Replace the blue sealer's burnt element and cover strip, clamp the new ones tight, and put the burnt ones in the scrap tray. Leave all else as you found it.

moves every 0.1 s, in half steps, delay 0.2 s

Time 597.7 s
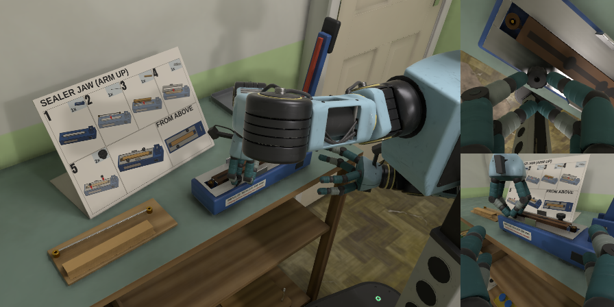C538 R568667449402502519519499598111t519434631i519566631m481566631r481434631e698666435 L518669441500600500525500597019t519517631i519482631m481494627r481507627e522583372

L499500513499416502500t500497499i499505498m500494502r500506502
L499500513500416500500i499505499m500494502r500505502
L496500514500416500500t500498499i499504499r500505501
L494500513500418500500i499503499m500497501r500503501
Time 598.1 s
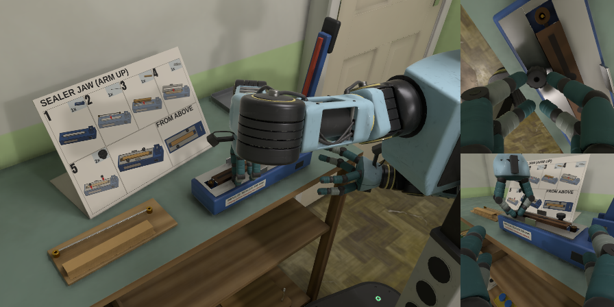C538 R568667449402502519519499598111t519434631i519566631m481566631r481434631e698665434 L518669443500600500477500597020t518518631i519481631m481490629r481511629e520585373

L492500512500418500500i499504499
L492500512500418500500t500495499i498509497m500503499r500497499e493512506
Re498500499 L491500509500418500500t501492498i498514495m500508497r500492497
L491500509499418502500i498515495m500509497r500491497
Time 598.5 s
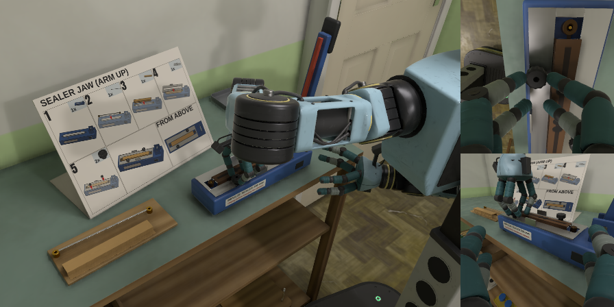C538 R568667449402502519519499598111t519434631i519566631m481566631r481434631e698665434 L517669445500600500434501575021t518518631i519480631m481486630r481516630e519586375

L490500507499418502500i498513496m500505498r500495498
L489502506499418502500t500496498i498510497m500499500r500501500
L489500504500416500500t500497499i498508498m500495502r500504502
L488500503502416501500t500498499i498506498m500494502r500506502e499506497
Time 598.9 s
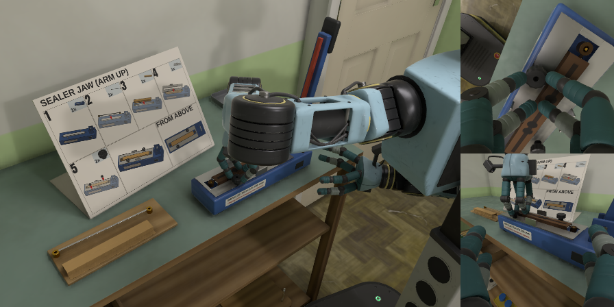C538 R568667449402502519519499598111t519434631i519566631m481566631r481434631e698665434 L515669447500600499406500535020t519517631i519481631m481493628r481508628e517587376

L488500501502418501500t500498500i498505499m500495502r500505502
L488500501500422500500i498505499r500504501
L493500501500446500500t500496499i498508498m500501500r500499500
L497500501500470500500i498508498
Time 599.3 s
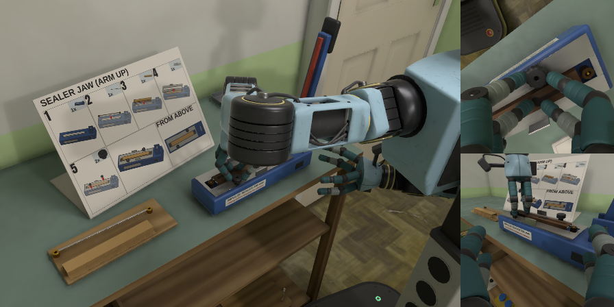C538 R568667449402502519519499598111t519434631i519566631m481566631r481434631e698665434 L513669447500600500401500487021t519518631i519481631m481488629r481513629e517588376

L499500502i498507498m500501500r500499500
Lt500497499i498506498m500499500r500501500
Li498505499m500498501r500502501
Lt500498500i499504499m500497501r500503501
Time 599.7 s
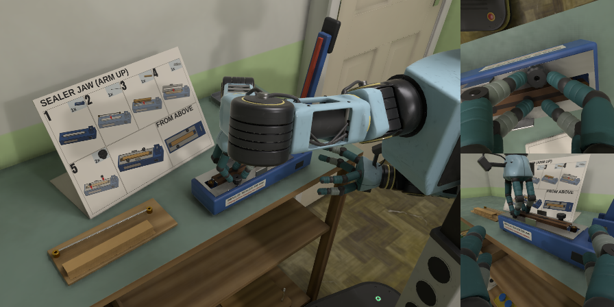C538 R568667449402502519519499598111t519434631i519566631m481566631r481434631e698665434 L512669447500600500407500463020t519518631i519481631m481488630r481513629e517588375

Li499504499
Li499504499
Li499504499
Li499503499m500499500r500501500
Lt500499500i500502500
Lt500501500i500501500m500501500r500499500
Lt500502500i500498500m500498500r500502500
Lt500504500i500496500m500496500r500504500
Lt500506499i500494499m500492500r500507500
Lt500504500i500495500
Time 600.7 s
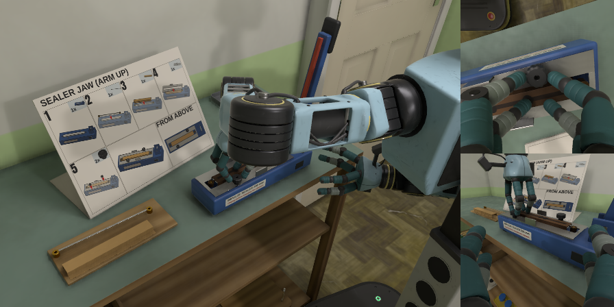C538 R568667449402502519519499598111t519434631i519566631m481566631r481434631e698665434 L512669447500600500407500463023t519519632i519480631m481485630r481516630e517588376

Li500499500m500495501r500505501
hold
L506498501500520500500m500498500
L514500504500554500500m500499500r500501500
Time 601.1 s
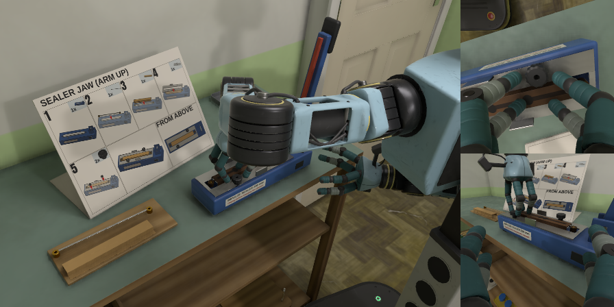C538 R568667449402502519519499598111t519434631i519566631m481566631r481434631e698665434 L511669447500600500407500463033t519524631i519475631m481478631r481522630e517588376

L518500504500586500500
L522500501500604500500
L521498499500608500500
L520498496500610500500t499500500e504500495
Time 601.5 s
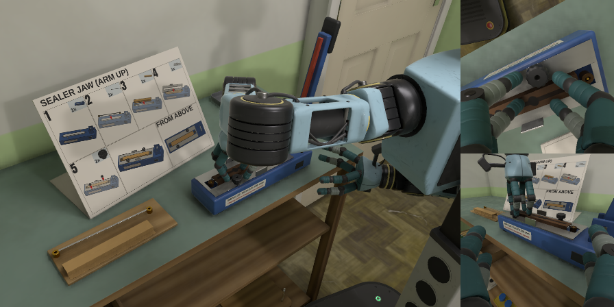C538 R568667449402502519519499598111t519434631i519566631m481566631r481434631e698665434 L513669447500600500401500487032t519524632i519476631m481476631r481524631e517588376

L518500495500610500500
L518500491500610500500
L515498487500610500500
L514498484500610500500
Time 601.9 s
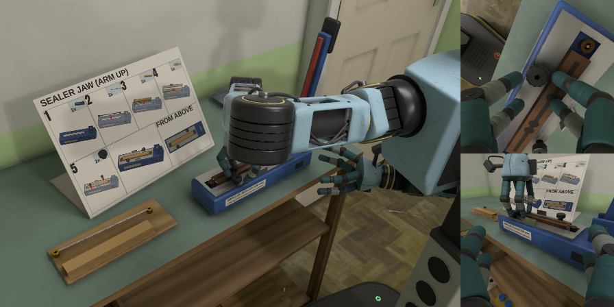C538 R568667449402502519519499598111t519434631i519566631m481566631r481434631e698665434 L516669447500600500413500549032t519524631i519476631m481476631r481524631e518587375

L511500485500610500500
L508500484500610500500e513494486
L506500483500610500500
L501498483500610500500
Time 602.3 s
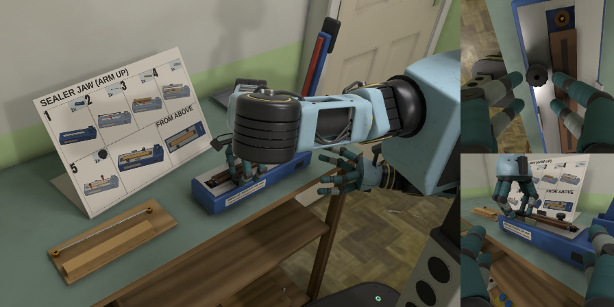C538 R568667449402502519519499598111t519434631i519566631m481566631r481434631e698665434 L518669444500600500461500592032t518524631i519476631m481476631r481524631e519585374

L499498484500610500500
L496498485500610500500
L494500484500610500500
L492500485500610500500e512496488
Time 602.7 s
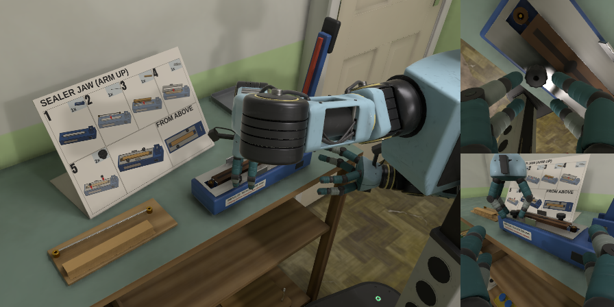C538 R568667449402502519519499598111t519434631i519566631m481566631r481434631e698665434 L518669441500600500524500597031t518524631i519476631m481476631r481524631e522584372

L489500486500610500500
L486498491500610500500
L485498493498610499500
L484498497498610499500
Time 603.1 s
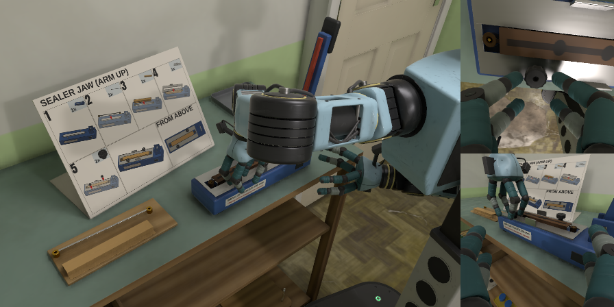C538 R568667449402502519519499598111t519434631i519566631m481566631r481434631e698665434 L517669439500600500578500563032t518524631i519476631m481476631r481524631e524582370

L483498499500610500500e498506499
Re500504504 L483500503500610500500
L485500504500610500500
L486498507500610500500
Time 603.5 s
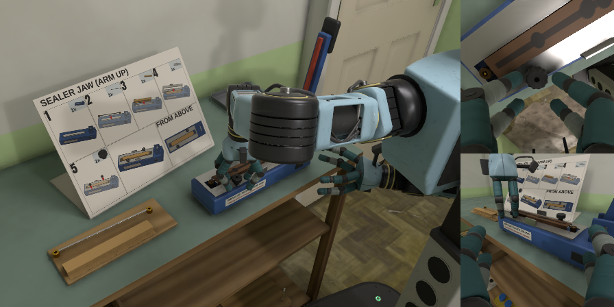C538 R568667449402502519519499598111t519434631i519566631m481566631r481434631e698665434 L514669438500600499600500503032t518524631i519476631m481476631r481524631e524582369

L487498509500610500500
L488498512500610500500
L491500509500590500500
L497500507500556500500
